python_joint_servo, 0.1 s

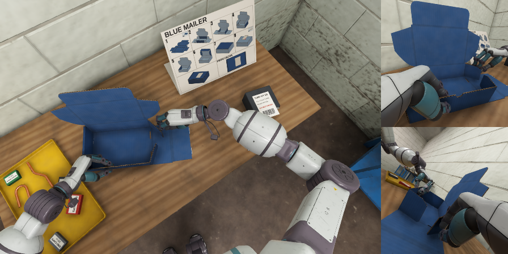R joints 40 58 -33 106 120 -38 -71, 629 -193 55, 23 52 -82, 33 76 57, 3, tips 22 46 153, 30 70 154, 6 70 155. L joints 45 56 -44 124 53 -39 45, 564 81 57, -9 -57 -82, -94 31 -11, 0, tips 23 -47 153, 32 -64 155, 7 -64 154. Torso joints 468. Base. Camera 286 -161 978, 30 -13 -94, -41 -91 0
right.servo_j([0.703, 1.004, -0.572, 1.852, 2.094, -0.663, -1.236])
right.gripper.move(0.003)
right.move_thumb(0.022, 0.046, 0.153)
right.move_index(0.030, 0.070, 0.154)
right.move_middle(0.006, 0.070, 0.155)
left.servo_j([0.785, 0.972, -0.775, 2.170, 0.926, -0.684, 0.780])
left.gripper.move(0.000)
left.move_thumb(0.023, -0.047, 0.153)
left.move_index(0.032, -0.064, 0.155)
left.move_middle(0.007, -0.064, 0.154)
torso.move(0.468)
base.move(0.000, 0.000, 0.000)

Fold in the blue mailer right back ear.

right.servo_j([0.733, 1.033, -0.649, 1.916, 2.015, -0.551, -1.130])
right.gripper.move(0.004)
right.move_index(0.030, 0.071, 0.155)
left.servo_j([0.783, 0.967, -0.781, 2.162, 0.924, -0.684, 0.775])
left.move_thumb(0.022, -0.075, 0.141)
left.move_index(0.029, -0.045, 0.146)
left.move_middle(0.007, -0.055, 0.150)
